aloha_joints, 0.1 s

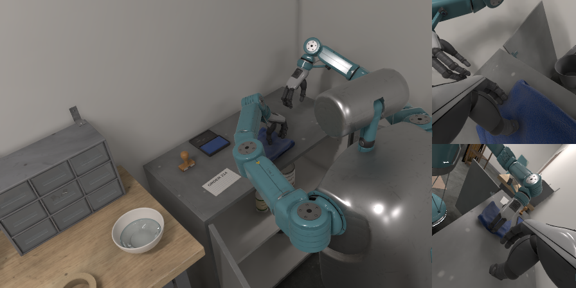R joints 101 39 -54 56 102 -99 -65, 637 -286 906, 0 0 -100, 9 100 0, 48, tips 15 15 124, 21 79 126, 4 78 126. L joints 105 -11 -81 41 103 -68 -43, 603 -135 823, 0 5 -100, 1 100 5, 48, tips 15 -15 124, 21 -78 125, 5 -77 125. Torso joints 127. Camera -230 709 1735, 66 -44 -61, -63 -77 -12
[1.829, -0.184, -1.414, 0.720, 1.794, -1.181, -0.749, 0.50, 0.015, -0.015, 0.124, 0.021, -0.078, 0.125, 0.005, -0.077, 0.125, 1.761, 0.681, -0.941, 0.972, 1.783, -1.723, -1.135, 0.51, 0.015, 0.015, 0.124, 0.021, 0.079, 0.126, 0.004, 0.078, 0.126, 0.127]

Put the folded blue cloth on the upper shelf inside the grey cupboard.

[1.824, -0.187, -1.415, 0.716, 1.791, -1.182, -0.752, 0.50, 0.015, -0.015, 0.124, 0.021, -0.079, 0.125, 0.004, -0.079, 0.126, 1.762, 0.679, -0.941, 0.968, 1.782, -1.724, -1.137, 0.50, 0.015, 0.014, 0.124, 0.021, 0.078, 0.126, 0.004, 0.079, 0.125, 0.126]
